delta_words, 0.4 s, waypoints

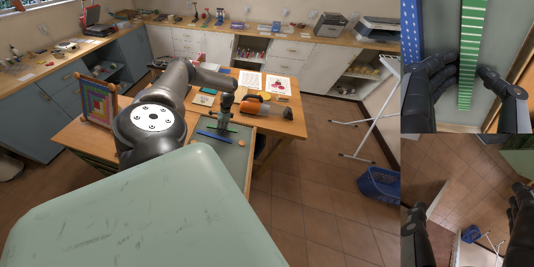R 462 285 -247, 0 100 0, -44 0 90, 126, tips 0 -75 145, 23 74 147, 0 74 147, -23 74 147. L 144 706 605, 0 100 -3, 24 3 97, 33, tips 0 25 144, 23 -25 147, 0 -25 147, -23 -25 147. Base. Head 64 52. Camera 728, 0 79 62, 100 0 0

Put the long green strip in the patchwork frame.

R right 1 away 1 L down 2 near 1 tipaway 0 close 10t500496501i500506500m500506500r500506500 B500500500 E500500
